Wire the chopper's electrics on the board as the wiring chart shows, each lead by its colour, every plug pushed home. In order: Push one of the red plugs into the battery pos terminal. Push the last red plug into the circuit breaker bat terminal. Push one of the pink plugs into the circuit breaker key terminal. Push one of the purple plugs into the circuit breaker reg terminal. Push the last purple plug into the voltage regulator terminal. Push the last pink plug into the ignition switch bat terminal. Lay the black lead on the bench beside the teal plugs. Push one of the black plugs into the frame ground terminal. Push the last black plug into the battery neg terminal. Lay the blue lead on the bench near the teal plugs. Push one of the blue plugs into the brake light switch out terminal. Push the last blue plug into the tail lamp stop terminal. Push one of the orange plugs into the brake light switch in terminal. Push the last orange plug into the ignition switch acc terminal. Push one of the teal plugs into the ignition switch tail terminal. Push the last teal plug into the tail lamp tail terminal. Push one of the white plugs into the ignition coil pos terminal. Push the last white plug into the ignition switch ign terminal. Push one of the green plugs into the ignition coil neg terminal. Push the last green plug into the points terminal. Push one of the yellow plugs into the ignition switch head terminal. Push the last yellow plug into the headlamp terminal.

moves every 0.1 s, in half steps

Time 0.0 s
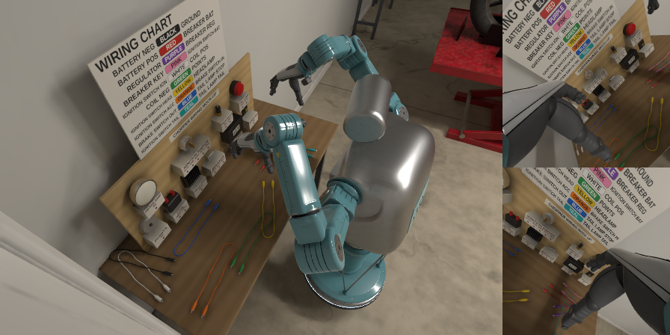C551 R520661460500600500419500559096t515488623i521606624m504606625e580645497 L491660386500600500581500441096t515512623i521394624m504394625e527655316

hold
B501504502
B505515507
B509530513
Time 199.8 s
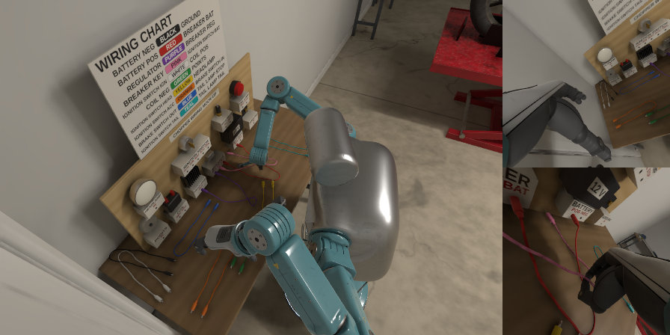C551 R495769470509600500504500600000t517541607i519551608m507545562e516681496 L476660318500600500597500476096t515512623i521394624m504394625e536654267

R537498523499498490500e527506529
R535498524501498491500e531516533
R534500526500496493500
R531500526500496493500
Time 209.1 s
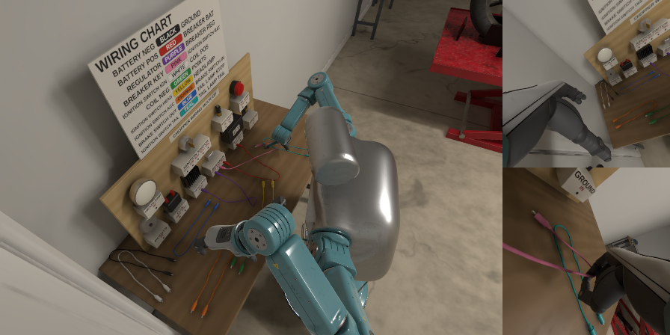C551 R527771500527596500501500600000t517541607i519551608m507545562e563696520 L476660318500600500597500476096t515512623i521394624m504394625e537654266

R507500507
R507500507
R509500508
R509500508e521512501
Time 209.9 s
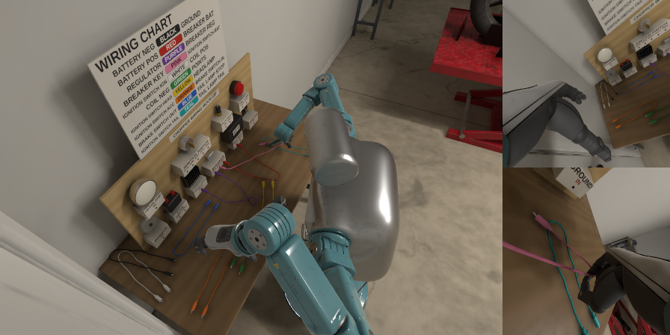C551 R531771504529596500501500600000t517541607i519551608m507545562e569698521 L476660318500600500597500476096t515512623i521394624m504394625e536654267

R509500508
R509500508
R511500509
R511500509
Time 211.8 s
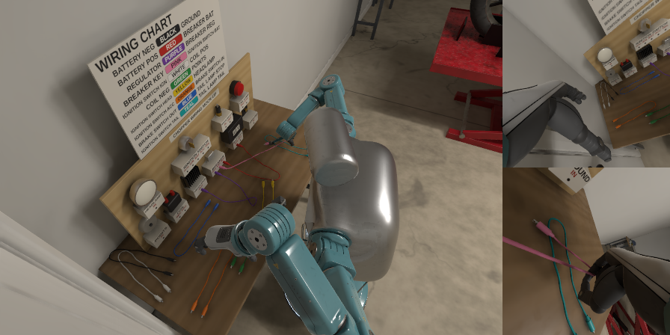C551 R534770507531595500501500600000t517541607i519551608m507545562e575700520 L476660318500600500597500476096t515512623i521394624m504394625e536654267

hold
hold
hold
hold
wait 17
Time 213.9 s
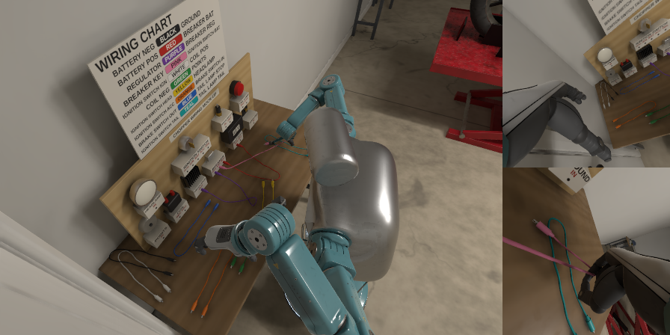C551 R534770507531595500501500600000t517541607i519551608m507545562e575700520 L476660318500600500597500476096t515512623i521394624m504394625e536654267

R493506484499508497500
R488512467498514496500e441496501
R483512459498514496500
R484510457500516496500
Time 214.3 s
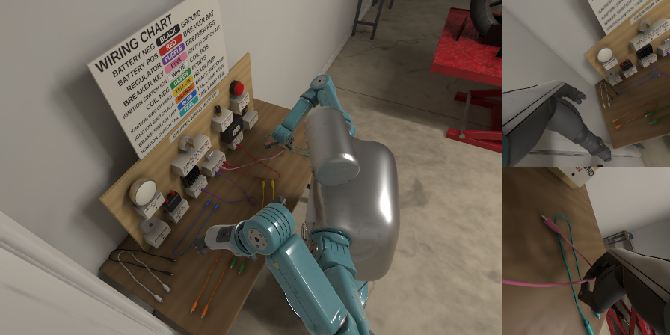C551 R532773500533594497510500600000t517541607i519551608m507545562e566699521 L476660318500600500597500476096t515512623i521394624m504394625e537654266

R483510459500516496500
R485510460499516494500
R485510460498516496500
R486510463498514496500
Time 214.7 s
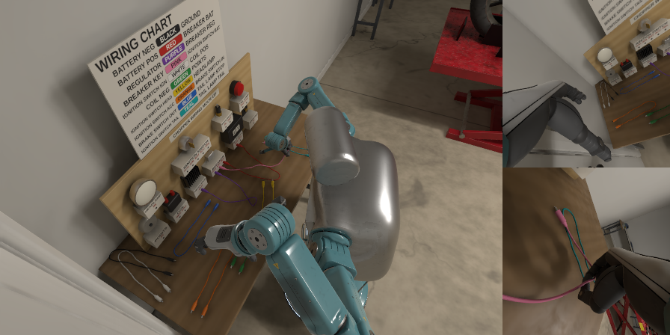C551 R529774493536593493520500598000t517541607i519551608m507545562e552700519 L476660318500600500597500476096t515512623i521394624m504394625e537654266

R491506476499508497500
hold
hold
hold
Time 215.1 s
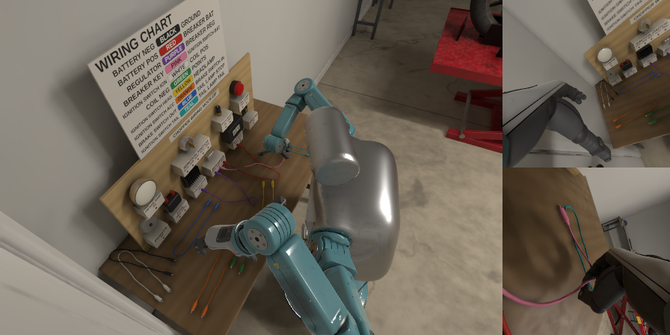C551 R528775489537593491523500597000t517541607i519551608m507545562e548701517 L476660318500600500597500476096t515512623i521394624m504394625e537654266

hold
Rt501503499i501497499m500500502
Rt499487507i498513507m499499506
Rt498473510i496530510m499498508
Rt497473508i496532508m500500506
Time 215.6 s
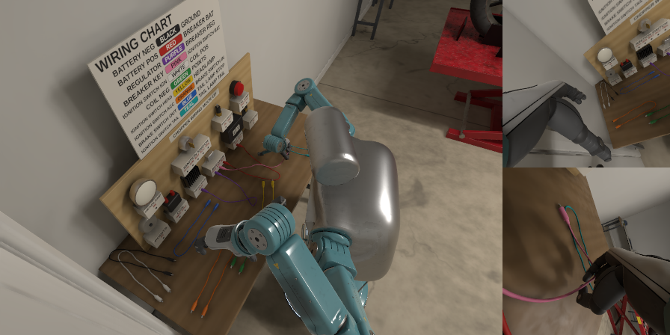C551 R528775489537593491523500597009t516530614i517565616m506543568e548701517 L476660318500600500597500476096t515512623i521394624m504394625e537654266

Rt499480503m500500506
Rt499489501
hold
hold
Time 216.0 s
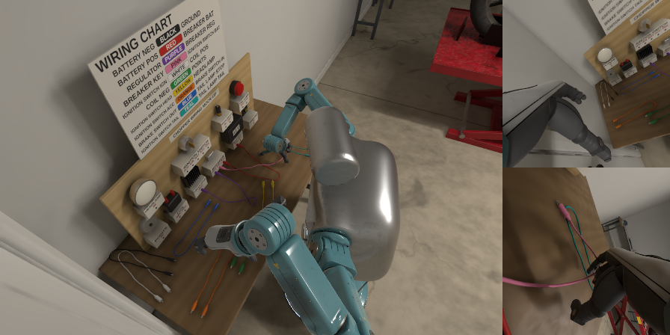C551 R528775489537593491523500597040t514509618i515585618m506543574e548701517 L476660318500600500597500476096t515512623i521394624m504394625e537654266

Rt500499500
Rt501500500
R496490500
R490476501
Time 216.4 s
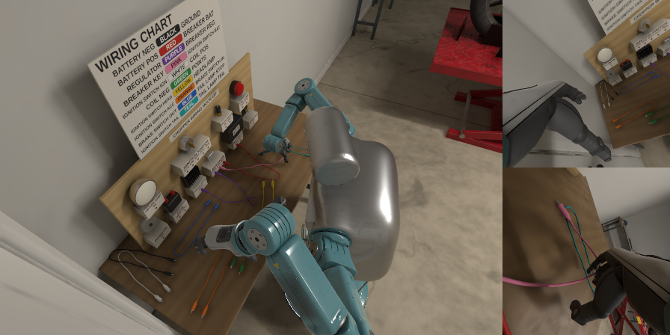C551 R528774490537593491523500597041t515508618i515585618m506543574e548700517 L476660318500600500597500476096t515512623i521394624m504394625e537654266

R486468503
R488466504
R488466504e500478500
R486464503
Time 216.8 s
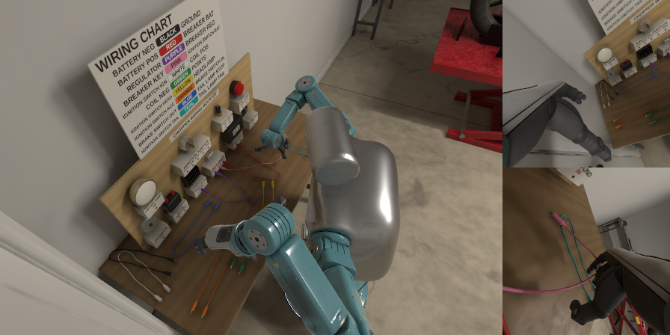C551 R525767490536593491523500597041t515508618i515585618m506543574e548697518 L476660318500600500597500476096t515512623i521394624m504394625e537654266

R485464502e492470497
R486468500
R490478501
hold
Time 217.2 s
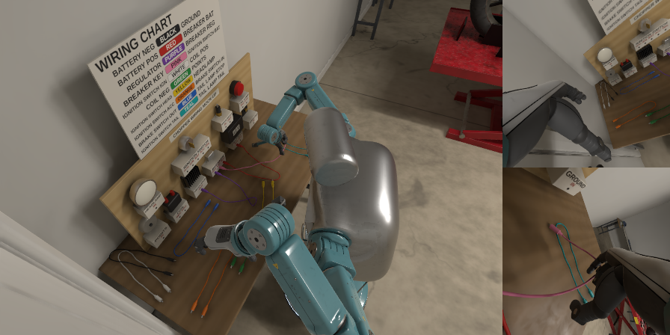C551 R522761490536593491523500597041t515508618i515585618m506543574e547692517 L476660318500600500597500476096t515512623i521394624m504394625e536654267

R499498502
hold
hold
hold
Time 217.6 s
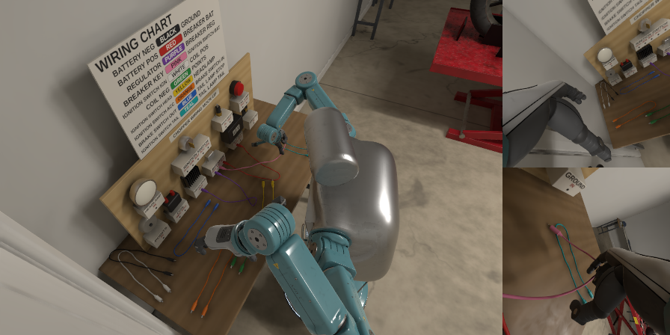C551 R522761491537593491523500597041t515508618i515585618m506543574e547692517 L476660318500600500597500476096t515512623i521394624m504394625e536654267

R498498499501502506500
R494496501503502511500
R490496505506502518500
R488498509507502523500
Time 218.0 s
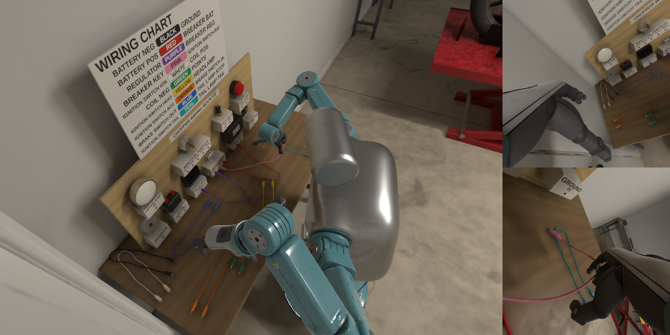C551 R521760491529595493525500597041t515508618i515585618m506543574e549692518 L476660318500600500597500476096t515512623i521394624m504394625e536654267

R485498512506504528500
R483498516507504530500
R481496516509504531500
R481496516509504531500
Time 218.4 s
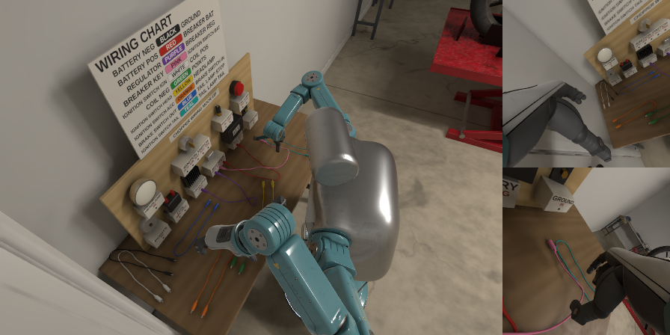C551 R516760494508600498527500596041t515508618i515585618m506543574e555693519 L476660318500600500597500476096t515512623i521394624m504394625e536654267

R479498515509504531500e521498504
R478502517509504531500
R478502520510506530500
R479504522512506531500
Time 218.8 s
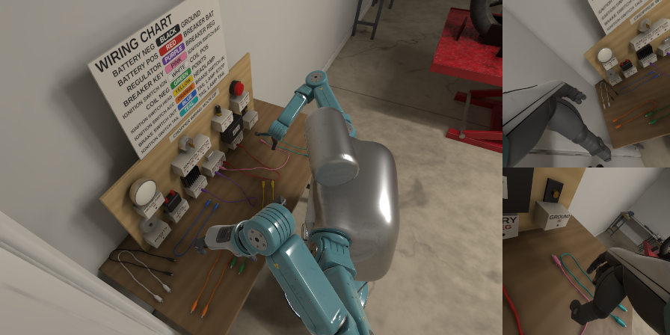C551 R511760498486599504531500595041t515508618i515585618m506543574e559694520 L476660318500600500597500476096t515512623i521394624m504394625e536654267

R480512528512506531500
R483522532512508531500
R484528537512508531500
R485532540513506529500
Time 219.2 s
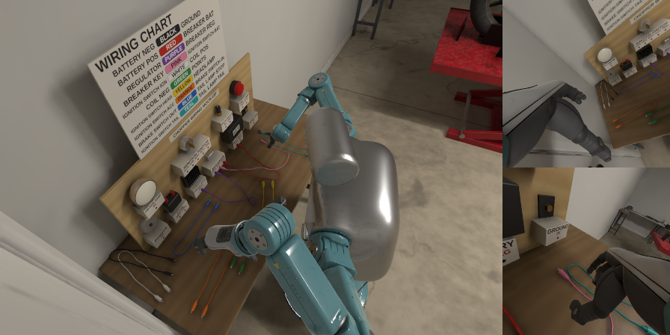C551 R506763505465593514536500593041t515508618i515585618m506543574e563697520 L476660318500600500597500476096t515512623i521394624m504394625e536654267

R486534538511506528500
R486534534509506524500
R488528528507504519500
R492520521506502513500
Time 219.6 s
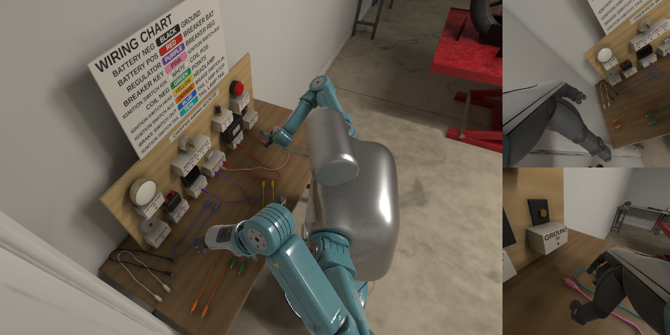C551 R502770513450584521539500592041t515508618i515585618m506543574e565700521 L476660318500600500597500476096t515512623i521394624m504394625e536654267

R497510512502502508500
hold
hold
hold
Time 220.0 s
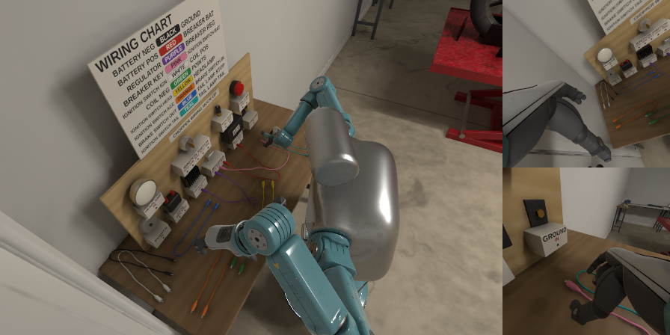C551 R502771515448582523540500592041t515508618i515585618m506543574e565701521 L476660318500600500597500476096t515512623i521394624m504394625e536654267

R496502502500502500500t500504492i500495491
R490504505500506500500t501510489i501489489
R486508508500510500500t501511491i501489492
R483510508500512500500t501510495i501490497
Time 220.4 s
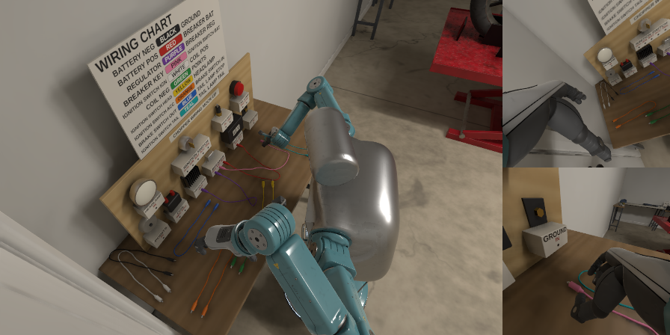C551 R500772516449582525545500589024t516519607i516574608m506543574e562701520 L476660318500600500597500476096t515512623i521394624m504394625e536654267

R479514511500514500500t502509498i501494499
R479518511500518500500t502509499i501494499
R481522507500520500500t500502500i500499499
R485524505501520498500t499496500i500498499m500500499
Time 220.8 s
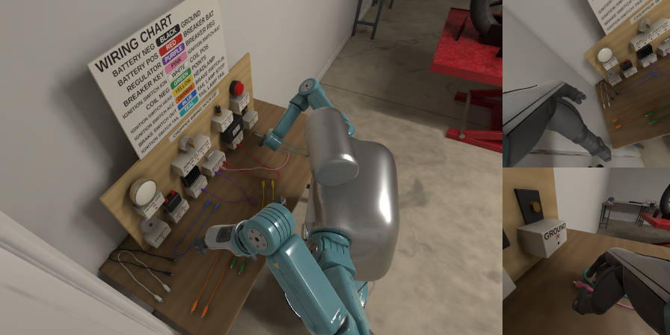C551 R496776518452582532556500583014t517527606i517568607m506543574e553702519 L476660318500600500597500476096t515512623i521394624m504394625e536654267

R493526503501516498500t499496500i500498500m500500501
R499526502500508500500t500502500i500497501
R502522501t501504500m500500501
R502514501t501504500
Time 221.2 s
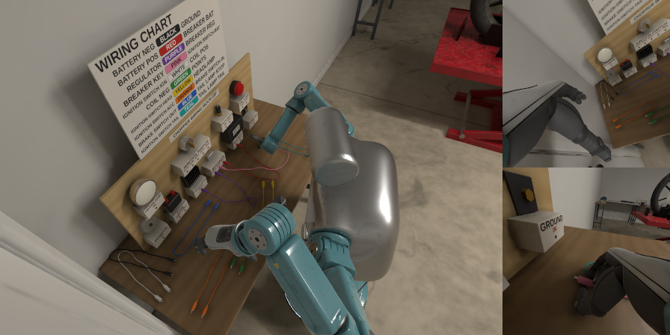C551 R496781519454582535561500579012t517527606i518565607m506543575e548704517 L476660318500600500597500476096t515512623i521394624m504394625e536654267

R500508500t500500499i500498500m500500499
Rt500502499i500496499m500500497
R498508499t500504498i501494498m500500497
Rm500500497
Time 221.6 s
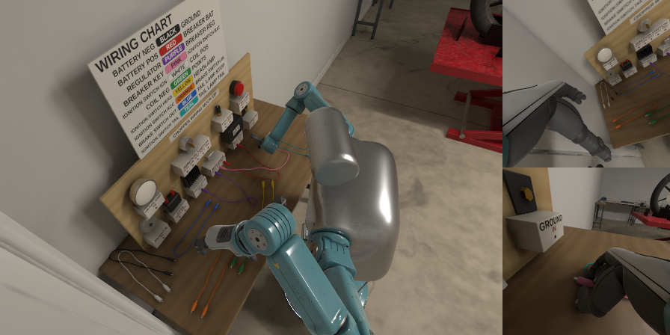C551 R496781519455582535561499579008t517530605i518562606m506543572e548705517 L476660318500600500597500476096t515512623i521394624m504394625e536654267

Rt501503499i501495499m500500497
Rt500498502i499504503m500500502
Ri498506503
Ri498507504m500500502
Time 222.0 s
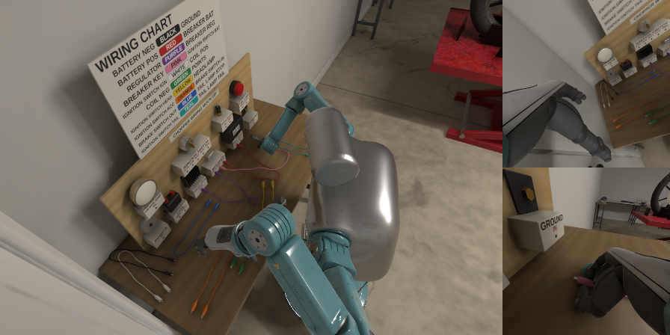C551 R495781518454582535561500580009t517529606i518563606m506543572e548705517 L476660318500600500597500476096t515512623i521394624m504394625e537654267

Rt500502501i499501503m500501502
Rt500505500i500497502
hold
Rt500504500i500496501m500500501
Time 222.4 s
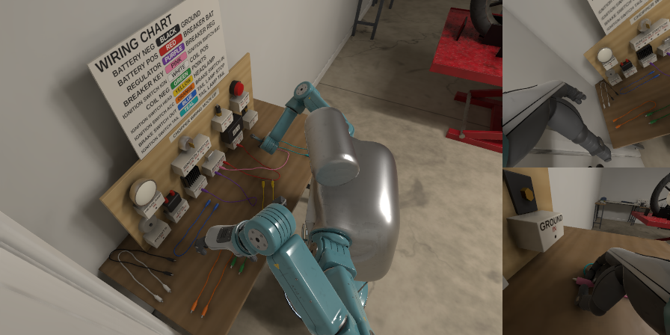C551 R496781519455582535561499579004t517533607i518561607m506544574e548705517 L476660318500600500597500476096t515512623i521394624m504394625e536654267

Ri500496501
Rt500502500i500501501
Rt500499499i500499500
Rt501502498i501496499m500500498
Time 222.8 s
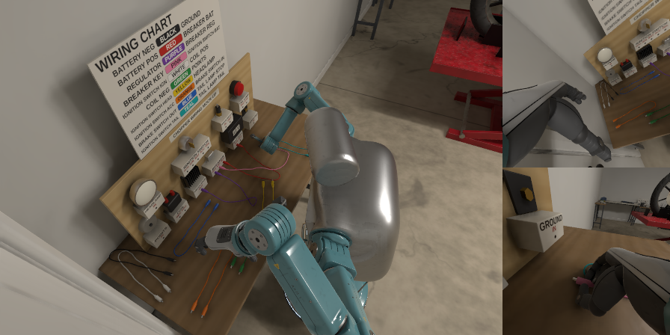C551 R496781519455582535561499579002t518534606i518560607m506544574e548705517 L476660318500600500597500476096t515512623i521394624m504394625e536654267

Rt501505497i501493498m500500497
Rm500500497
Rt500505497m500500497
Rm500500497
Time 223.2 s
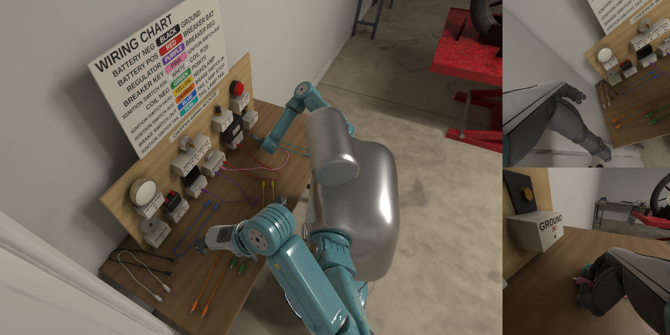C551 R496781519455582535561499579001t518535605i519559607m506544571e548705517 L476660318500600500597500476096t515512623i521394624m504394625e536654267

Ri501494498m500500497
Rt500505498i501493498m500500497
Rm500500497
Rm500500497
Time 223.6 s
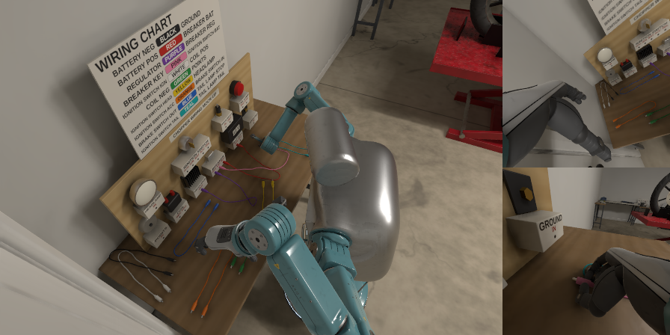C551 R496781519455582535561499579001t518535606i519559607m506544566e548705517 L476660318500600500597500476096t515512623i521394624m504394625e536654267

hold
Rm500501497
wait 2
R495492497
R493476496
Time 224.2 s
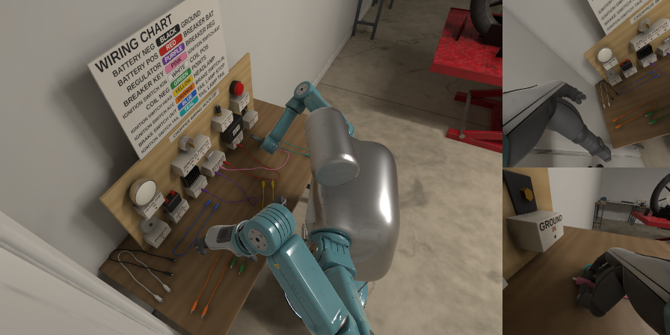C551 R496781519455582535561499579001t518535606i519558607m506545563e548704517 L476660318500600500597500476096t515512623i521394624m504394625e536654267

R491454492499500502500
R491440485496500502500t500503499i500496499
R485436467492498505500t500502499i500497499m500500501
R481440451491498506500
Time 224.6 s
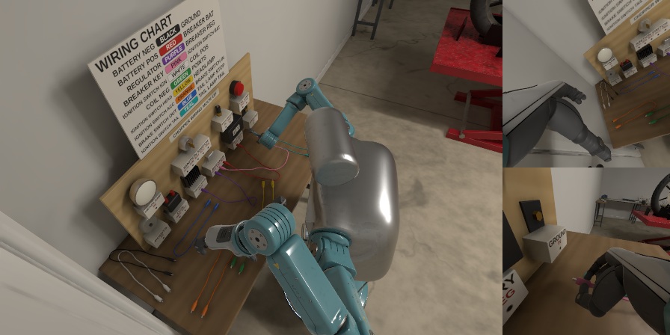C551 R493769515453582532560504580001t518535606i518558608m506545563e550700518 L476660318500600500597500476096t515512623i521394624m504394625e537654267

R475450438491498506500t500503499m500500502
R472460431491498506500t500504498i501496498m500500501
R470466427492498505500t500505498i501496497m500500499
R467468425492498505500e439480474
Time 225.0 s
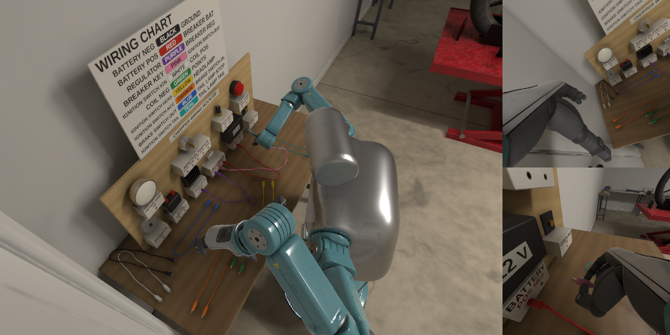C551 R488760500449582526559511580001t518535606i519558608m506545564e542698516 L476660318500600500597500476096t515512623i521394624m504394625e537654267

R463470423492498505500t500503499i500497499e431466467
R463470423493498507500i500496499m500500501e428454460
R461470426492498505500e433448456
R459466430492498505500e442444452
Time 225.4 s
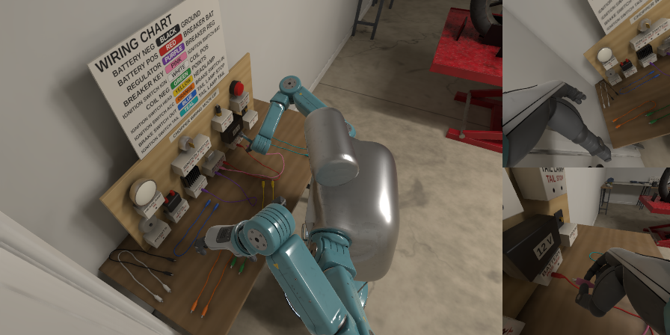C551 R480753484445581521557517580001t518535606i518557608m506545564e527689507 L476660318500600500597500476096t515512623i521394624m504394625e536654267

R461462433487496506500m500500501e460446459
R464460437484496507500
R460462442480496506500
R458462446476494509500
